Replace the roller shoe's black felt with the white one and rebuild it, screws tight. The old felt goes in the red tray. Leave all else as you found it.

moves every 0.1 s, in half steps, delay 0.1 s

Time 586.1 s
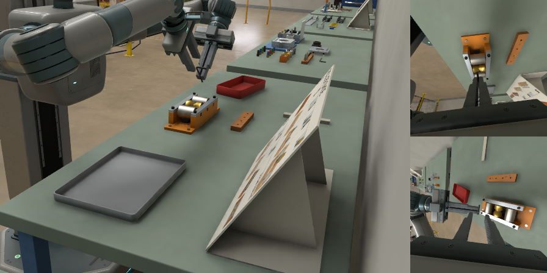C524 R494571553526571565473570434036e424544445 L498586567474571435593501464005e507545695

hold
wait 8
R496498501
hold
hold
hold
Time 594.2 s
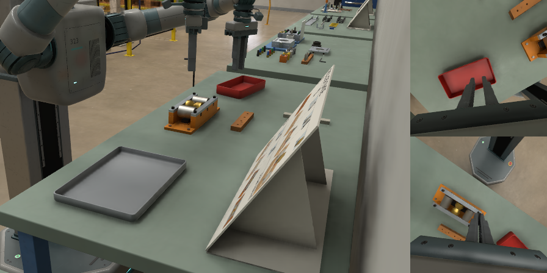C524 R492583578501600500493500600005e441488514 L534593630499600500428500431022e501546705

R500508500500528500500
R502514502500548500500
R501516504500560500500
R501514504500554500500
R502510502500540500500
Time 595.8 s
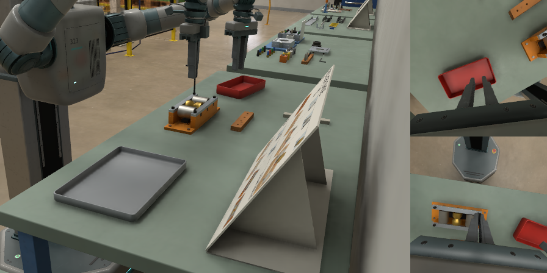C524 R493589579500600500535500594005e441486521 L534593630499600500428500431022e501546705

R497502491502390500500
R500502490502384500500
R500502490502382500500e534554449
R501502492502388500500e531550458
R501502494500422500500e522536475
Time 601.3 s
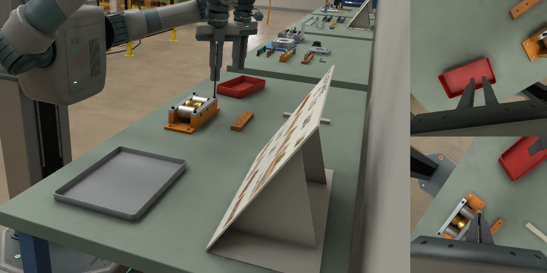C524 R511589574501600500599499515005e446491525 L534593630499600500428499431022e501546705

R494500497500454500500
R490500496498408500500
R489500492498376500500
R489500492500368502500
R491500491500366502500
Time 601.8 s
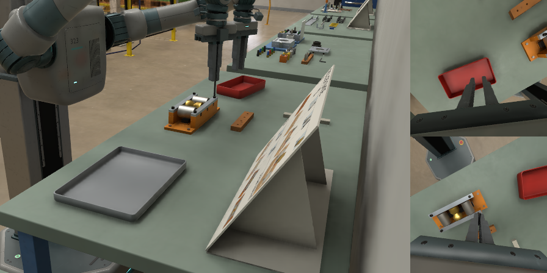C524 R510589573501600499576500565005e448494520 L534593630499600500428499431022e501546705

R492500489500366502500
R494500489500368502500e523548457
R496500489500368502500
R498500489500368502500
R500500490498366502500
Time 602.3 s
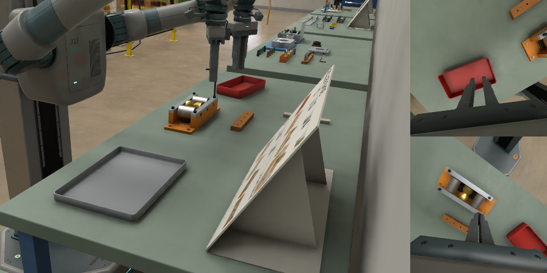C524 R510589571501600500473501596005e454506507 L534593630499600500428499431022e501546705

R500500490500366500500
R502500490500366500500e522548479
R503500492500366502500
R505500493498366502500
R507500497498368502500
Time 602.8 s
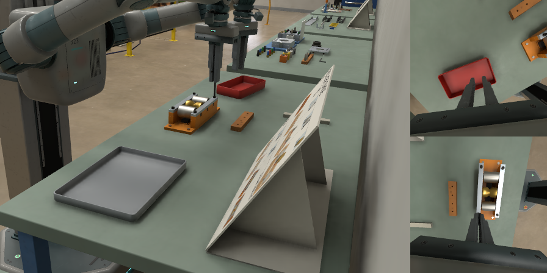C524 R511589570501600500403501525005e459516502 L534593630499600500428500431022e501546705

R507500497498368500500
R506500501498366500500e518538501
R504500501500366500500
R504500503500366500500
R501500504498366500500
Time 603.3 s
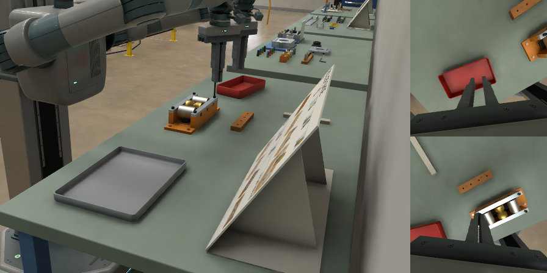C524 R513589570501600500430501429005e462525501 L534593630499600500428499431022e501546705

R501500506498366500500
R499500508498366500500e515528510
R497500508498368502500
R495500507498374502500
R495500503498412502500
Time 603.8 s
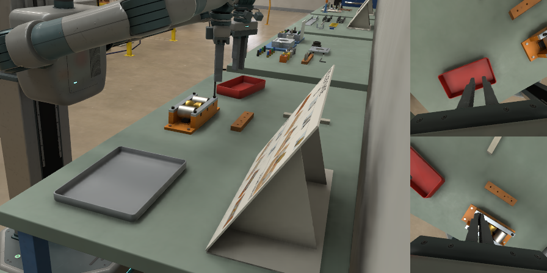C524 R514589572501600500515500401005e465530501 L534593630499600500428499431022e501546705

hold
R494500497500488500500
hold
R496500497
hold
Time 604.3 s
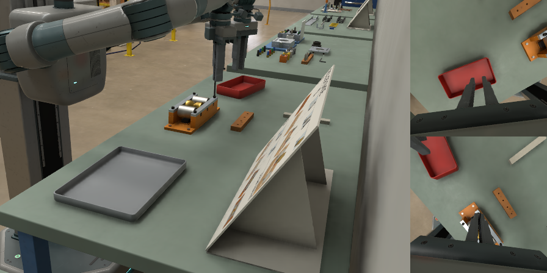C524 R513589572501600500543500410005e465532501 L534593630499600500428499431022e501546705

R496498497
R496496497
R496490497
R494482497
R493474493500508500500
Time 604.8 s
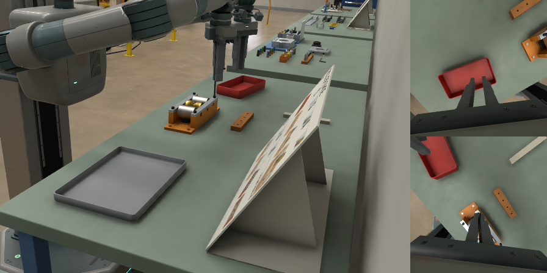C524 R513588572501600500543500409005e466532502 L534593630499600500428499431022e501546705

R490470484500518500500
R483474465500542500500
R476478448500566500500
R469486428500590500500e465476440
R465492417502604500500e456474430
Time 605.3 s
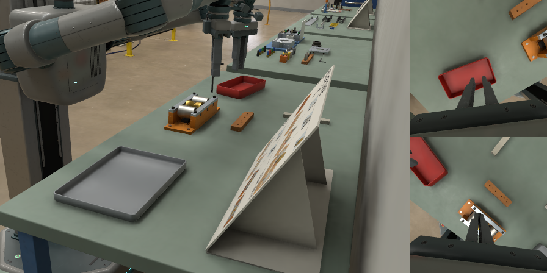C524 R510583564501600499506499400005e461527494 L534593630499600500428499431022e501546705

R462496411502612500500e451476425
R462498409502614500500e449480427
R462498409502614502500e447480429
R462498411502614502500e444480434
R463498415502610500500e443480438
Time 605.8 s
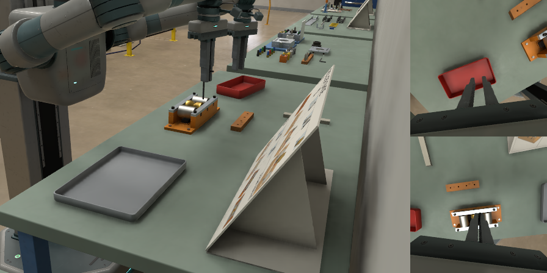C524 R502583543501600500426500432005e448521477 L534593630499600500428499431022e501546705

R466498422500602500500e446482447
R472496437500580500500
R481498456500556500500
R488498476500530500500
hold
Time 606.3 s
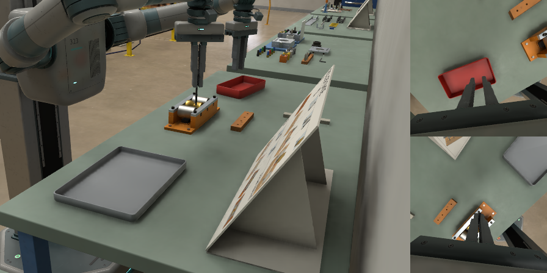C524 R497583531501600500401501483005e439518468 L534593630499600500428499431022e501546705

R496498497
hold
hold
R498498500500500500500
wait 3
R496506499
R498512500500498500500
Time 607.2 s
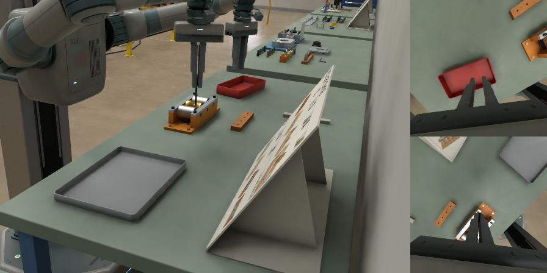C524 R497583530501600500401501485005e439518468 L534593630499600500428499431022e501546705

R498518502
R500522502500498502500
R498520502
R498514502500498500500
R498510500
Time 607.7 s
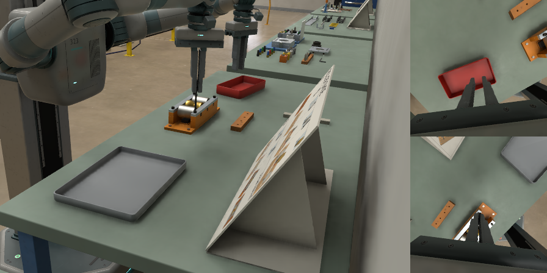C524 R497587531500600499401499484005e440520468 L534593630499600500428499431022e501546705

R496512499
R498514500502500500500
R498516500
hold
hold
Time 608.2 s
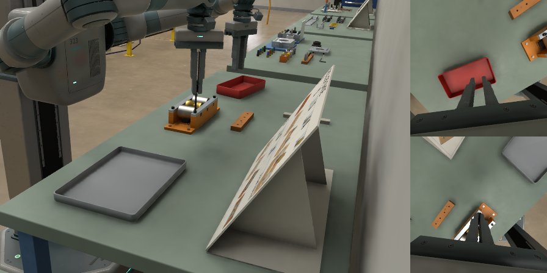C524 R497587531500600500401500483005e440521468 L534593630499600500428500431022e501546705

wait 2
R500516502500498500500
R500516502500490500500
R501516504500484500500
R497516504502502500500
R493516503502522500500
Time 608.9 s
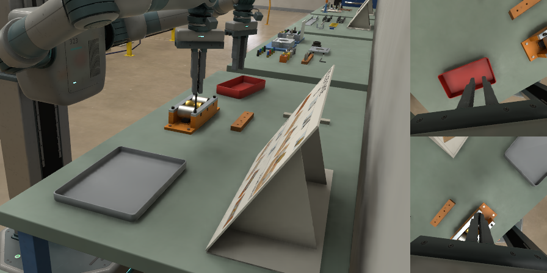C524 R498587531500600499402500478005e441521468 L534593630499600500428500431022e501546705

R492516501
R492516499502504500500
R494516497500482500500e503510496
R497516495500474502500e506512499
R497516495500492502500e506508501
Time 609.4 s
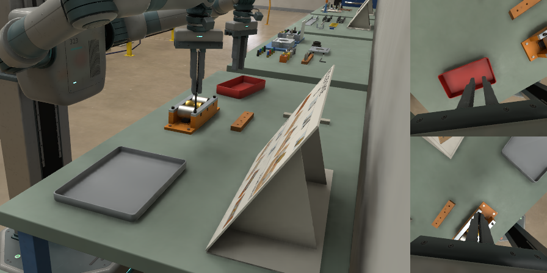C524 R497587532501600500402501479005e440521467 L534593630499600500428499431022e501546705

R497516493500518502500e504504501
R497516493500524502500
R499516496
R498516498498498502500
R498516498498490500500
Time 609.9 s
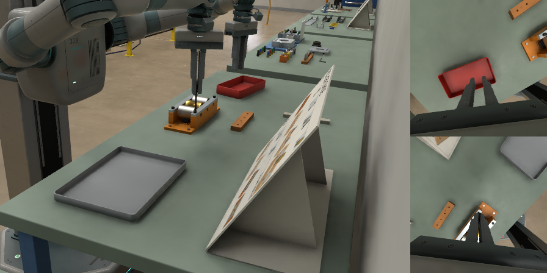C524 R497587531500600501401500487005e440520468 L534593630499600500428500431022e501546705

R498516498498490500500
R496516497
hold
hold
R498516498500486502500
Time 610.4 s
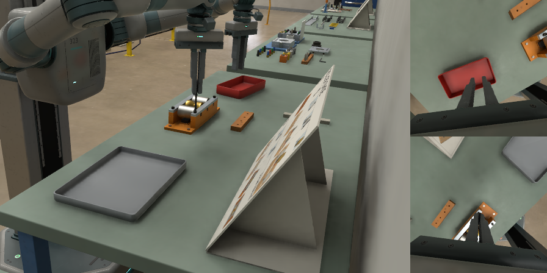C524 R497587531501600500401501483005e440521467 L534593630499600500428500431022e501546705

R498516498500474502500
R500516498500464502500
R500516498498462500500
R500516498498460500500
R500516498498462500500
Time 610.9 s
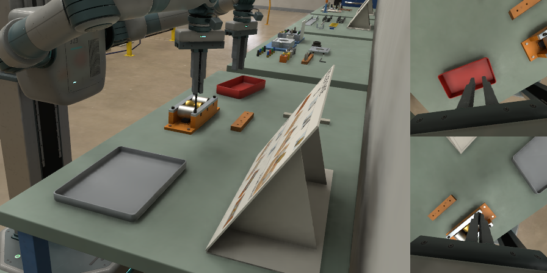C524 R498587532500600500409500460005e441523467 L534593630499600500428500431022e501546705

R498516498500474500500
R498516498
hold
hold
R498516498498486502500
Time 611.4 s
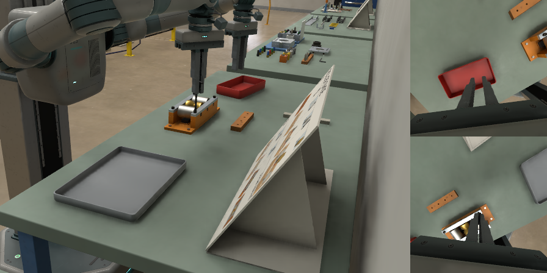C524 R498587532500600501414501450005e442524467 L534593630499600500428500431022e501546705

R500516500498472502500e508510503
R500516500498464500500e508512503
R500516500500462500500e508514501
R500516500500462500500
R500516500500464500500
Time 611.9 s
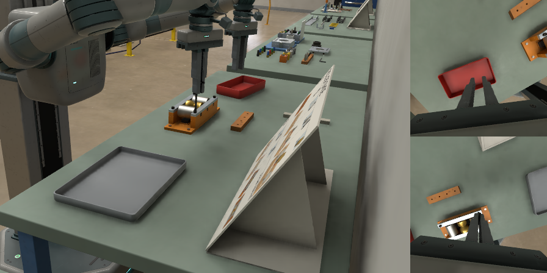C524 R498587532500600500429500430005e443525468 L534592630499600500428500431022e501546705

R498516498500474500500
R498516498
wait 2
R498514498
R498512498
R498506498
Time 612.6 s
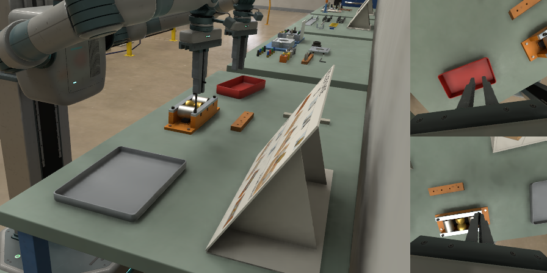C524 R499587532500600500437500422005e443526467 L534593630499600500428500431022e501546705

R498500498
R496490497498506500500
R496480497498516500500
R493474495500538500500
R493476493500560498500
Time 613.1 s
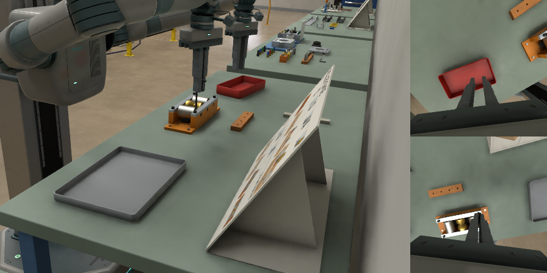C524 R499585532499600500430499429005e442524468 L534593630499600500428499431022e501546705

R491486491500578498500e486474500
R491492491500584500500e486474502
R493496493500572500500e489478502
R495498493500554500500
R497498495500530500500
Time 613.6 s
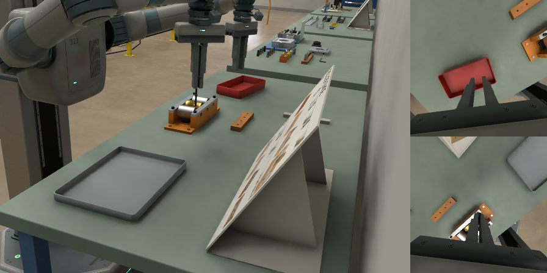C524 R498583530500600500403500477005e439518468 L534593630499600500428499431022e501546705

hold
hold
hold
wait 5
R496506501500514498500
R493512505500528498500
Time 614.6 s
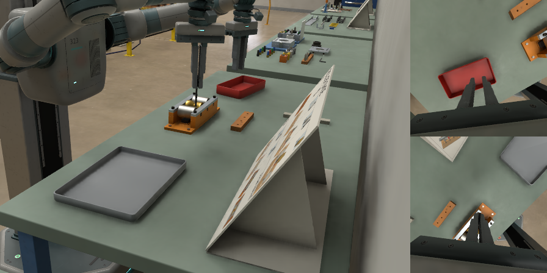C524 R497583530500600500401500483005e439518468 L534593630499600500428499431022e501546705

R493518507500542498500
R493518507502544500500
R495514505502532500500
R495510503
R496510501
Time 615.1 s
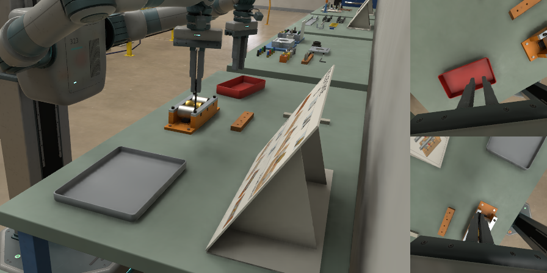C524 R497587531500600500401500511005e439518468 L534593630499600500428499431022e501546705

R496512499
R496512497
R498508498
R498510498
hold
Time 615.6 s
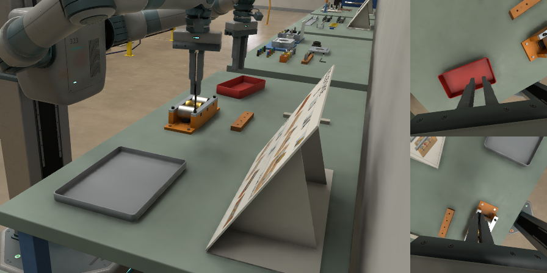C524 R496588532501600501401500511005e439519468 L534593630499600500428500431022e501546705

hold
R499510496
R501510494
R501510496500492500500
R500510498498486500500e505504505
R498510500498502500500e503496507
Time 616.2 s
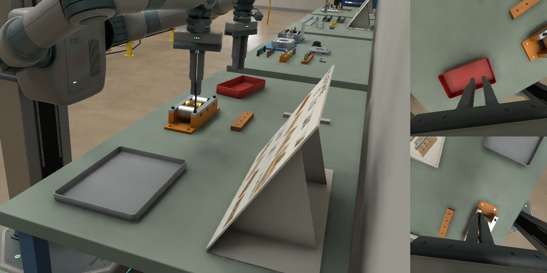C524 R497588531500600501400500509005e439519468 L534593630499600500428500431022e501546705

R494510499498522500500
hold
R492510497500504500500
R495510495500482500500
R497510493500474500500
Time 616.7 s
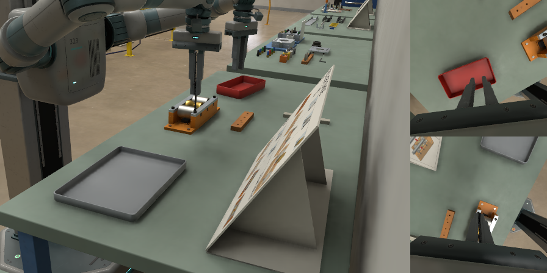C524 R496588532501600501401501516005e438518468 L534593630499600500428499431022e501546705

R497510493498492502500
R497510493498516502500
R499510494498522502500
hold
R498510498498500500500
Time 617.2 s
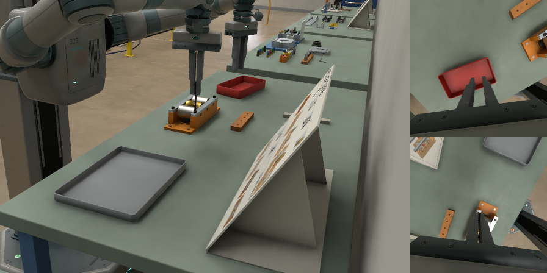C524 R496588531501600501401500516005e438518467 L534593630499600500428500431022e501546705

R498510500498492500500
R498510500498490500500
hold
hold
hold
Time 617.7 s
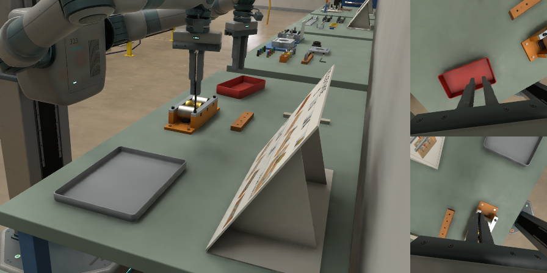C524 R496588531501600501401501512005e439518468 L534593630499600500428500431022e501546705

R498510498500486500500
R500510498500474500500
R500510498500464500500
R500510498500462500500
R500510500500460500500
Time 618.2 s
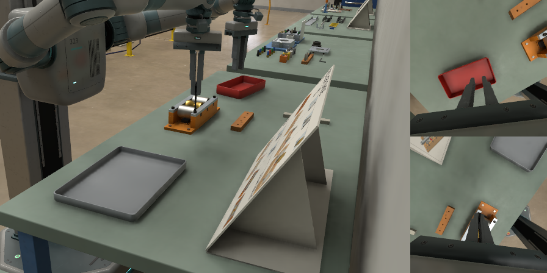C524 R497588531501600501400501496005e439520467 L534593630499600500428500431022e501546705

R500510500500462500500e508512501
R500510500500474500500
hold
hold
hold
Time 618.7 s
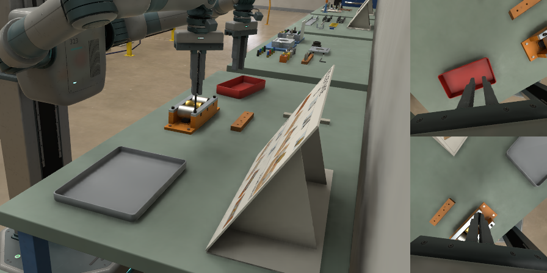C524 R497588531500600501403501476005e440521467 L534593630499600500428500431022e501546705

R498510500500486500500
R498510500500472500500
R500510500500464500500
R500510500500462500500
R500510500500462500500
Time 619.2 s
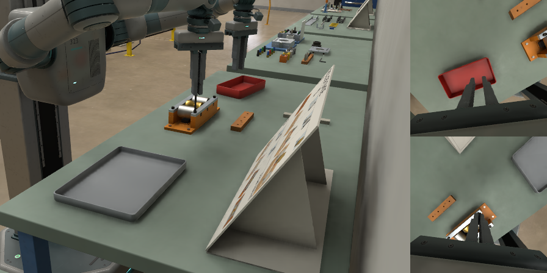C524 R498588531500600500408501461005e441523467 L534593630499600500428499431022e501546705

R500510500500462500500
R500510500500474500500
R498510500500486500500
hold
hold
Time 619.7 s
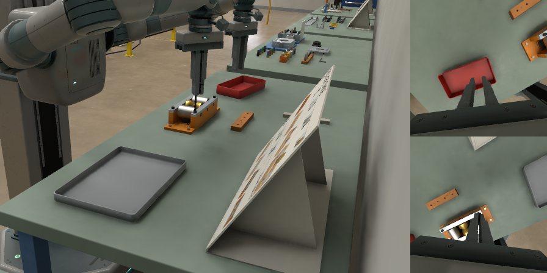C524 R498588532500600500417500444005e442524467 L534593630499600500428500431022e501546705

hold
R498508500
R498506500
R498500500
R496494499
R496484497500506500500
R496474497500516500500
R494472497500538500500
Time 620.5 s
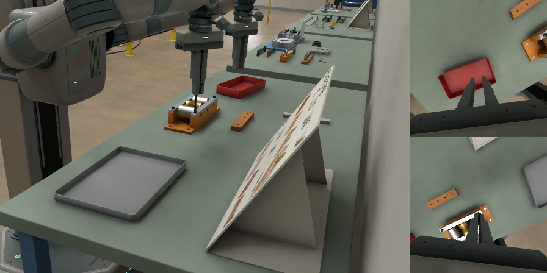C524 R498587532500600500416500445005e441523467 L534593630499600500428499431022e501546705

R492476497500560500500e489470506 L496498499
R491484494500578500500e485468506
R491492494500586500500e485470504
R493498495500572500500
R495498495500552500500
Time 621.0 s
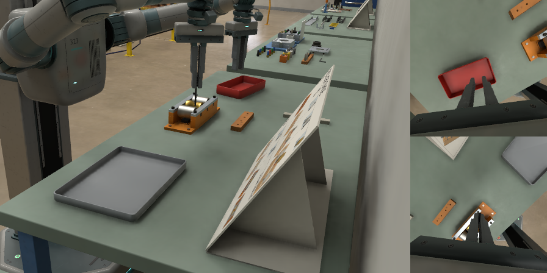C524 R497583531500600500400500494005e438516468 L534593630499600500428499431022e501546705

R496498497500528498500
hold
R496498499500504500500
hold
hold
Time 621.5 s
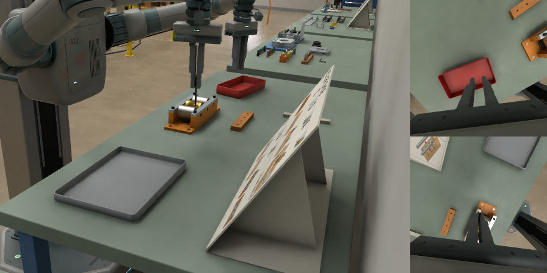C524 R496583530500600500401500512005e437515468 L534593630499600500428499431022e501546705

hold
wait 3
R496506499500514500500
R496512501500530500500
R496518501500546500500
R495518503500550498500
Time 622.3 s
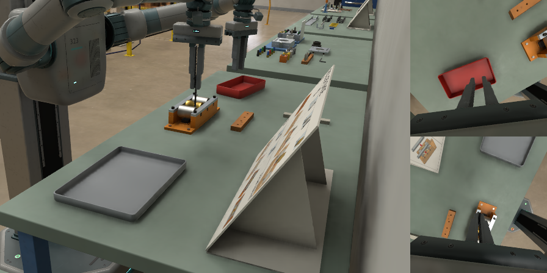C524 R496584531500600500403500523005e438515469 L534593630499600500428499431022e501546705

R494514501500536498500
R496508501500518498500
R496508499502506500500
R498510500
R498512498
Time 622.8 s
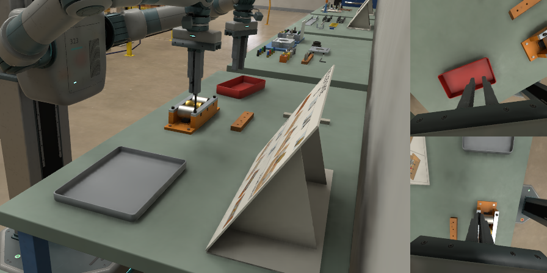C524 R496587531500600501410500543005e437515468 L534593630499600500428499431022e501546705

R498510498
R496508497498500500500
hold
hold
hold
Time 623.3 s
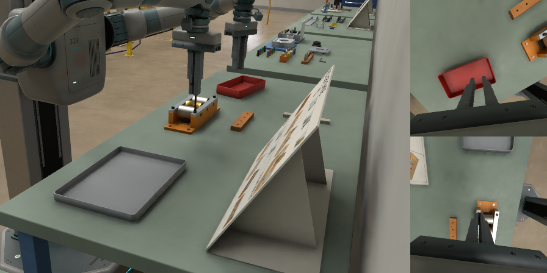C524 R496588531501600501410500543005e437516468 L534593630499600500428499431022e501546705

R499508496
R501508494
R501508494498490500500e506504503
R501508496498484500500e506504503
R496508497498502500500e503498505
R494508499498524500500e501494506
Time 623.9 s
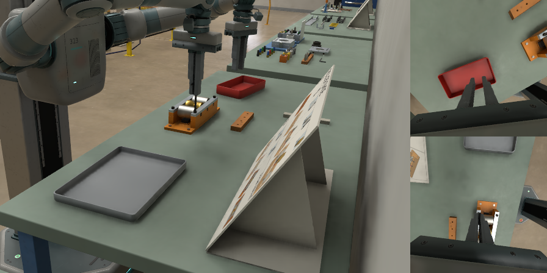C524 R496588531500600501407500538005e438515468 L534593630499600500428500431022e501546705

R492508499498522500500
R492508497498504500500
R495508495500482502500
R497508491500474502500
R497508491500492502500
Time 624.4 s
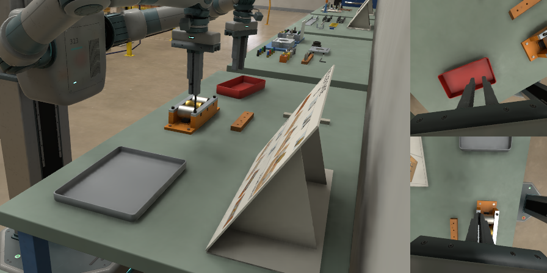C524 R496588531501600501409500542005e437515468 L534593630499600500428499431022e501546705

R497508493498516502500
R497508495498522502500
R501508496
R500508498498500500500
R498508500498492500500
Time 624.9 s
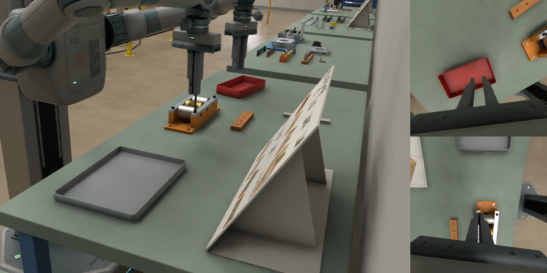C524 R496588531500600501412499547005e437515468 L534593630499600500428500431022e501546705

R498508500498490498500
hold
hold
hold
R498508498500486500500
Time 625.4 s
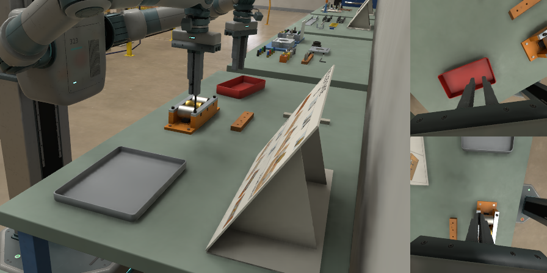C524 R496588531501600501410500543005e437515468 L534593630499600500428500431022e501546705

R500508498500474500500
R500508498500464500500
R500508498500462500500e508514499
R500508498500460500500e508512499
R500508498500464500500
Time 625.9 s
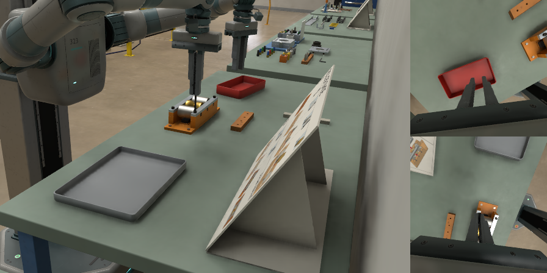C524 R496588531500600501403500523005e438517468 L534593630499600500428500431022e501546705

R500508498500474500500
hold
hold
hold
R498508498498486500500
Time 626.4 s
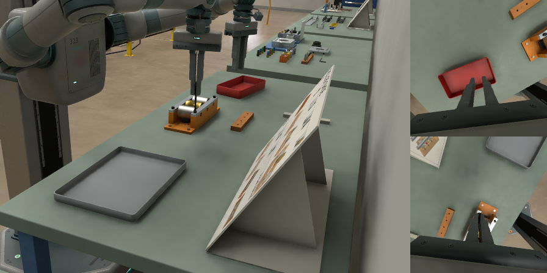C524 R497588531500600501400500509005e438518467 L534593630499600500428500431022e501546705

R500508498498472500500
R500508498498464500500
R500508498500462500500
R500508498500462500500
R500508498500464500500
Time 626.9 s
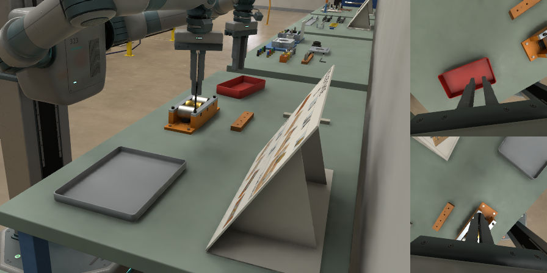C524 R497588531500600501401501484005e440520467 L534593630499600500428499431022e501546705

R500508500500474500500
hold
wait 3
R496504497
R496500497
R496494497
